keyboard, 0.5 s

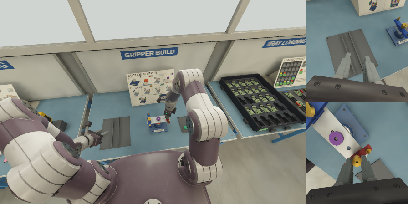R 114 759 443, -1 100 2, 37 -1 93, 23. L -311 692 282, 22 75 62, 94 1 -35, 32. Base. Camera 892, 0 80 60, 100 0 0

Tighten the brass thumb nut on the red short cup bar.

R> k1 e41 j1 x23
